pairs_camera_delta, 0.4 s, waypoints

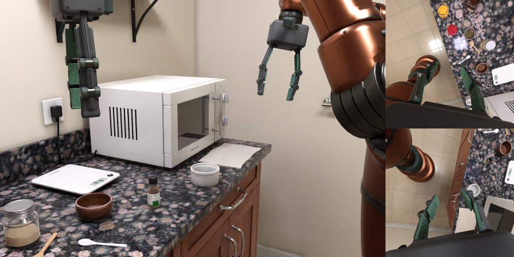R 229 -104 958, -18 98 7, -98 -18 -2, 70. L -169 -44 541, 0 97 24, -49 -21 85, 69. Camera 429, 0 -97 -24

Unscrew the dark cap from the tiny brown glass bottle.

R: position x=-47 y=+52 z=-14 rotation rx=-10.1 ry=+12.4 rz=+11.6 grip=+1 | L: position x=+0 y=+0 z=+1 rotation rx=+0.3 ry=+55.7 rz=+14.1 grip=-10
